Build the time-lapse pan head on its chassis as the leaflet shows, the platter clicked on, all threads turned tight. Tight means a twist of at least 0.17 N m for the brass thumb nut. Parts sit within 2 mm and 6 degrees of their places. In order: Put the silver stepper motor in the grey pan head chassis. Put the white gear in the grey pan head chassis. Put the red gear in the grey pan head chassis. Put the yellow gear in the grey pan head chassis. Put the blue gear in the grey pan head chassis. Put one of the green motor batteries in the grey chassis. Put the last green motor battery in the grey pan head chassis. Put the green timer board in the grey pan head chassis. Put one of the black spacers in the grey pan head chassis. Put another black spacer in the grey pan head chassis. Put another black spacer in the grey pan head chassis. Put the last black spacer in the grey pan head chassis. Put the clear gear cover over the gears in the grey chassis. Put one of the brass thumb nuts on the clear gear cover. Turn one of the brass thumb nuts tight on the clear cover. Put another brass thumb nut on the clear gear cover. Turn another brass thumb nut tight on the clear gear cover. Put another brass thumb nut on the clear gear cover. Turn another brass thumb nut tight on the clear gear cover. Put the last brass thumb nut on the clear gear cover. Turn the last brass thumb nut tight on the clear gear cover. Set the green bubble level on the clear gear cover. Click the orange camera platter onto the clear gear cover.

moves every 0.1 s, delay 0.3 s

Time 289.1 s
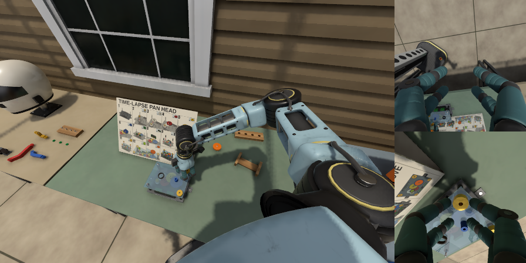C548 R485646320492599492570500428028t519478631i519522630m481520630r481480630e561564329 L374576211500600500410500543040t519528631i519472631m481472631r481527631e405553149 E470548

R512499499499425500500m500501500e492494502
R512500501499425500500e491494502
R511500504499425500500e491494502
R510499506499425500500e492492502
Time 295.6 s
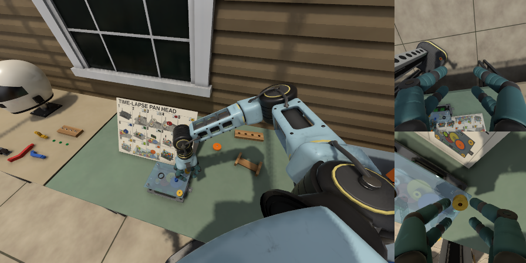C548 R490647319506599490588500548029t519478631i519523631m481523631r481477631e556561330 L374577211500600500410500543040t519528631i519472631m481472631r481527631e406552148 E470548

R504500510500426500500
R501499510500425500500
R499500510500425500500
R497499508500431500500t500504500i500494500m500495500r500505500
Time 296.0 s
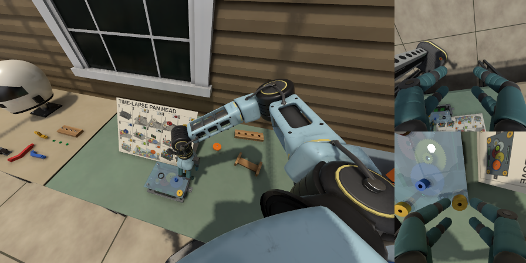C548 R492646322512599498520500598029t519478631i519523631m481523631r481477631e554558331 L374576211500600500410500543040t519528631i519472631m481472631r481527631e406552148 E470548

R497500506500441500500e498490501
R498499504500465500500t500504500m500495500r500505500e496494500
R501500501500496500500t500501500i500498499m500498499r500501500e498499500 Le499501500
R503500497500527500500t500505498i500491496m500492497r500507497e499503500
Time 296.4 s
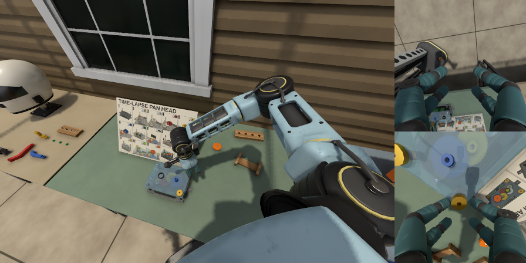C548 R492646326510599508441500580025t519479631i519520631m481521631r481479631e553556331 L374576211500600500410500543040t519528631i519472631m481472631r481527631e406552148 E470548

R505500494500551500500t500510496i500484493m500486494r500514494
R505499491500566500500t500513495i500481492m500483493r500517493
R504499490500572500500m500488495
R502499489501574500500t500513496i500482493m500492497
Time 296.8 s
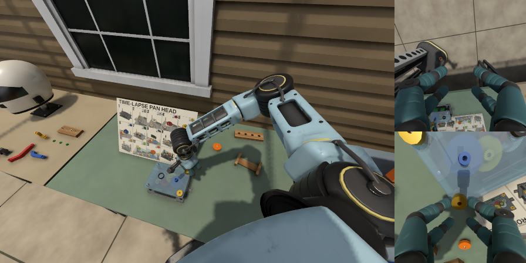C548 R491647326510599508439500579021t519480631i519517631m481515630r481485630e553556331 L374576211500600500410500543040t519528631i519472631m481472631r481527631e405553149 E470548

R500499489501575500500e505506499
R497499489501575500500
R495499491500575500500
R493499493500575500500
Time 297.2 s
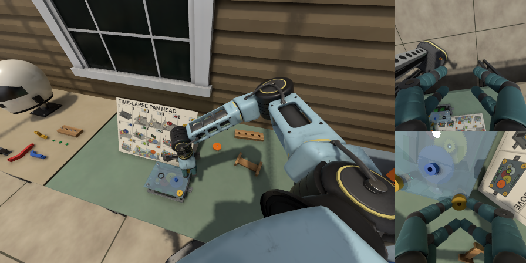C548 R492646322512599498516500599018t518482630i519516630m481506626r481494626e554559331 L374576211500600500410500543040t519528631i519472631m481472631r481527631e405553148 E470548

R492499494501575500500
R491499496501575500500e508503499
R490500499501575500500
R490499501501575500500
